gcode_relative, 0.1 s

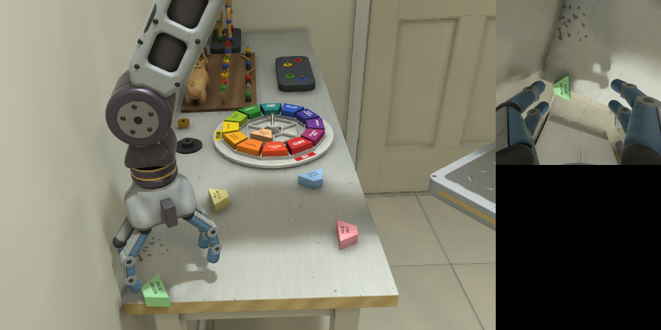R 518 507 60, 0 0 -100, -13 -99 0, 99, tips 19 -58 146, 18 58 147, -18 58 146, -18 -58 147. Base. Camera 14 685 550, 71 -45 -54, -56 -83 -5

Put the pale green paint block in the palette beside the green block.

G91 G1 X0.1 Y0.1 Z-3.5 A0.0 B0.0 C0.0 S99.3
